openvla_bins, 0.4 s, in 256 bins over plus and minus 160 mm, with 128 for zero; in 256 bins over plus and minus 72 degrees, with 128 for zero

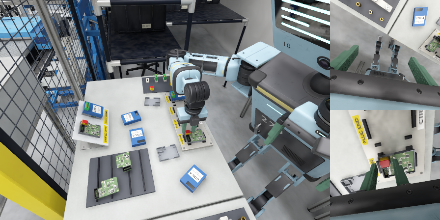R 101 85 734, -4 71 71, 98 -12 17, 33. L 280 109 369, -3 71 70, -49 -62 61, 110. Base. Camera 624, 3 -71 -70

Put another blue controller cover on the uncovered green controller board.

129 156 82 126 152 152 169 128 128 128 128 128 128 255 128 128 128
